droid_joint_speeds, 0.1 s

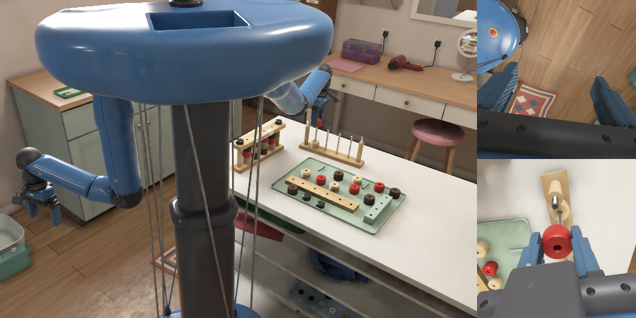R joints 43 45 55 0 -100 -83, 523 -622 950, 0 0 -100, 64 -76 0, 38. L joints 62 -9 118 0 -109 -102, 220 472 864, 0 0 -100, 64 77 0, 94. Torso joints 721. Base. Camera -1007 152 1768, 82 -23 -52, -26 -97 2

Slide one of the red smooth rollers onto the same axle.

[0.01, 0.06, -0.10, 0.00, 0.04, -0.01, 1.00, 0.00, 0.00, 0.00, 0.00, 0.00, 0.00, 0.00, 0.000, 0.000, 0.000, 0.00]
